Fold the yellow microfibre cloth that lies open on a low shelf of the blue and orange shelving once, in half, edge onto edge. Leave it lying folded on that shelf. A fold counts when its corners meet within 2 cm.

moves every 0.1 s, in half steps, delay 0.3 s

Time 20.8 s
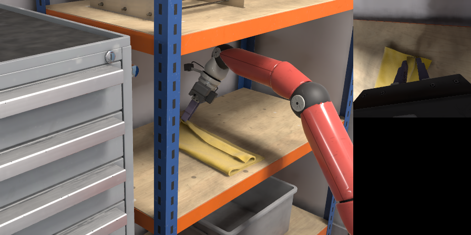C523 R507656617450586491528526593030e587614552

R519464508
R536452495498512500500
R551456465492532499500
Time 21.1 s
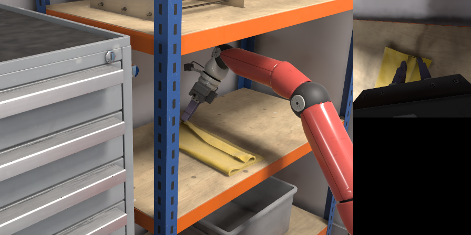C523 R507656617450586491528526592030e587614552

R563460437490548498500
R570470420488556498500
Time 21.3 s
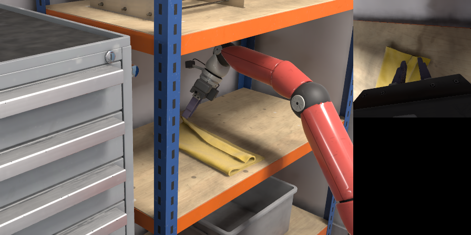C523 R509652618450586491528526593030e587614552

R571480416486560497500
R569486417488562498500
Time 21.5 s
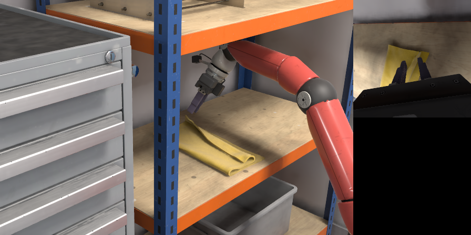C523 R514648615450586494538528588030e592608546

R564490419490564498500
R564492423492566499500
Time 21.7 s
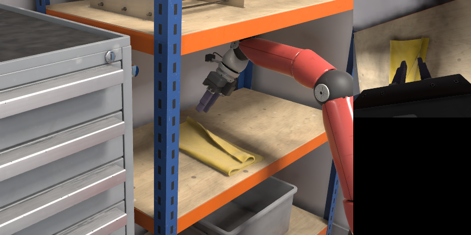C523 R523644604450587503560532573030e602595526

R561496424494566501500
R559496426495564503500
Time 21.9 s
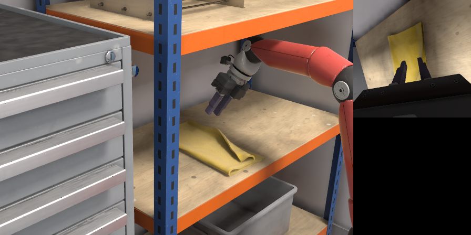C523 R529643598451587508572534561030e605593519

R551496436497554504500
R540496453497542504500
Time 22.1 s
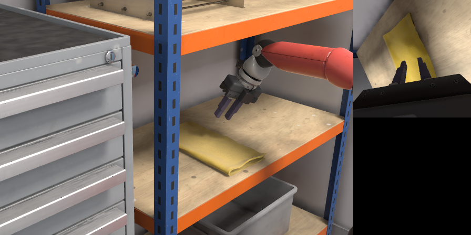C523 R536642589455587518584535540030e612590507

R523498474499526504500
R510498490
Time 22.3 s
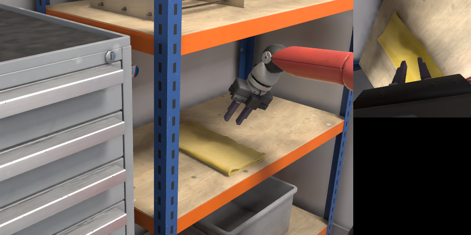C523 R542642581459587527591537518030e619589496

hold
hold
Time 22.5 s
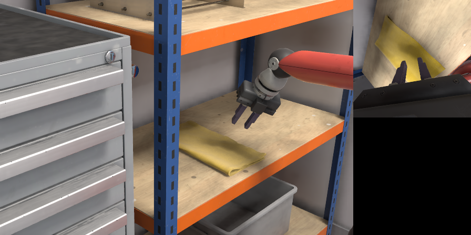C523 R546642576463587533592539503030e623589489

hold
R502500498500500500523
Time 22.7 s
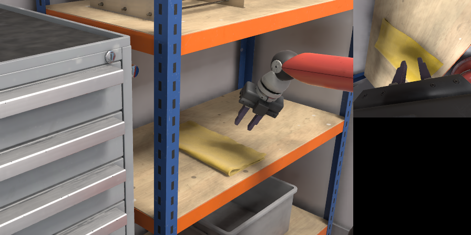C523 R547641574463586535592540499030e624590487

R514498488500502498500
R527498477503502494540
R539498465507502493540
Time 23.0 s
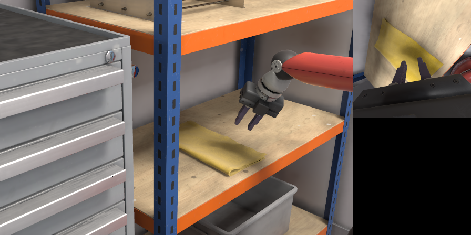C523 R547641574463586534592539499030e624590487

R544500460508504491540
R542500463505504493536
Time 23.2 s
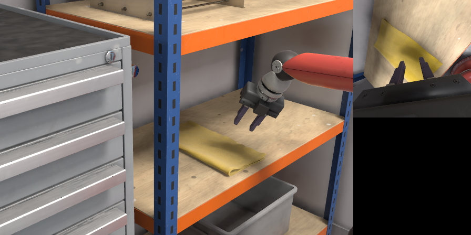C523 R548641573464587535592539499045e625590486

R530500473505502495500
R515500487
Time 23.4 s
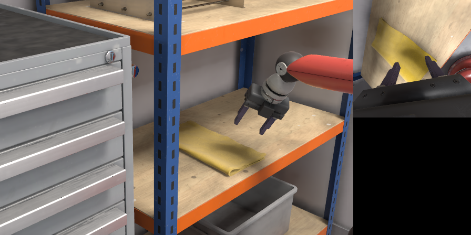C523 R552641570466586537593537499074e628591481

hold
R502500502
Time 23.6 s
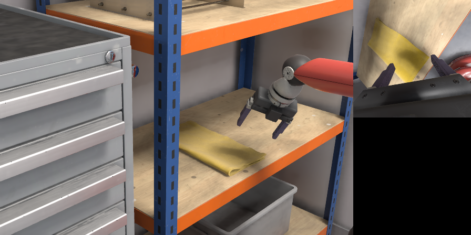C523 R557641565469586540594534498103e631592475

hold
hold
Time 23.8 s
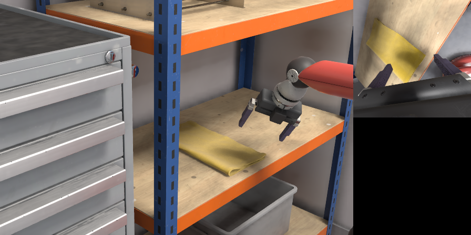C523 R559641563470586542594533499110e632593473

hold
hold
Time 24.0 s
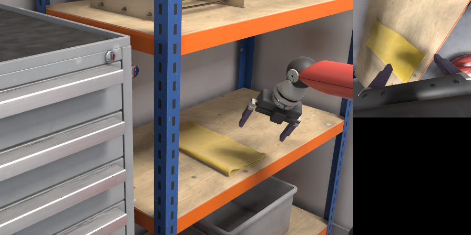C523 R559641564470586541594533499110e632593473

hold
hold
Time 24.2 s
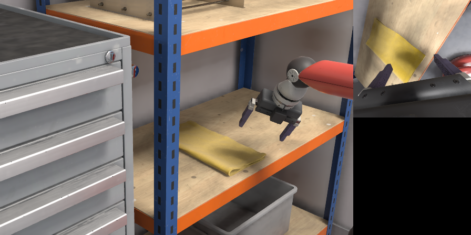C523 R559641564470586541594533499110e632593473

hold
hold
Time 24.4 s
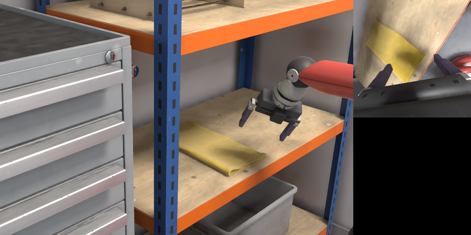C523 R559641564471586541594533499110e632593473

hold
hold
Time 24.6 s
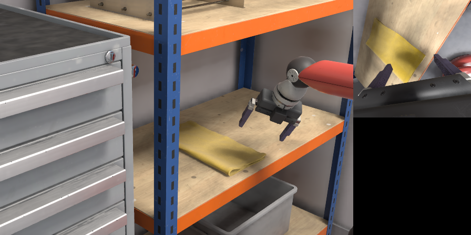C523 R559641564471586541594533499110e632593473

done
